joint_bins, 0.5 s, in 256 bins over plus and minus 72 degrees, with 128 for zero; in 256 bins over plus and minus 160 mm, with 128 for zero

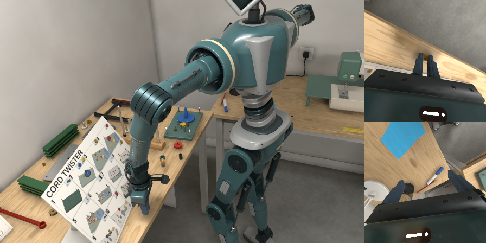R joints 70 88 -97 135 -110 72 -130, 273 -332 149, 0 0 -100, 0 100 0, 110. L joints 54 107 -121 109 72 -26 45, 110 528 24, 0 0 -100, -57 82 0, 12. Torso joints 484. Base. Camera -526 931 869, 60 -58 -55, -73 -68 -7

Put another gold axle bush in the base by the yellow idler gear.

128 128 128 128 128 128 128 255 131 141 140 148 123 110 132 20 128 128 128 128
